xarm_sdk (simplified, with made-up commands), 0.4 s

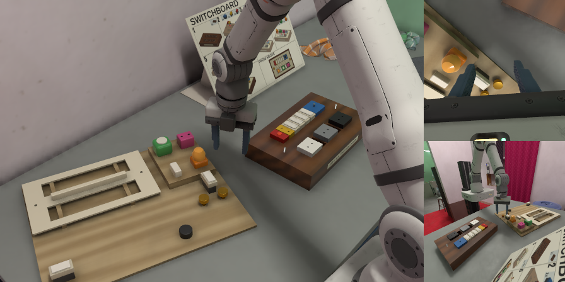R 570 -122 102, 0 -1 -100, -83 -55 0, 59. Base. Camera -36 465 788, 59 -51 -62, -66 -75 -1
arm.set_servo_cartesian([570.4, -121.8, 101.8, 179.9, -0.4, -56.6])
arm.set_gripper_position(456)
base.move(0.0, 0.0, 0.0)

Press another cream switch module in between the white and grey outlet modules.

arm.set_servo_cartesian([571.2, -15.5, 98.5, 179.7, 0.2, -47.2])
base.move(-0.2, 0.0, 0.0)
